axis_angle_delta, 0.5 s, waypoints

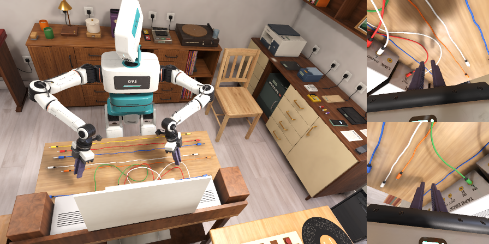R 558 -302 82, 27 -27 -92, 84 53 9, 19. L 551 222 82, 28 26 -92, -84 54 -10, 19. Base. Camera 1222 -79 1151, -65 27 -71, 23 96 16

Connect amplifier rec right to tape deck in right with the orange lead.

right position: -6.1 -5.0 -1.3; rotation: -0.12 0.12 -0.98 33.2
left position: -5.0 19.5 -1.2; rotation: 0.15 0.14 0.98 32.1
base: 0.0 0.0 0.0
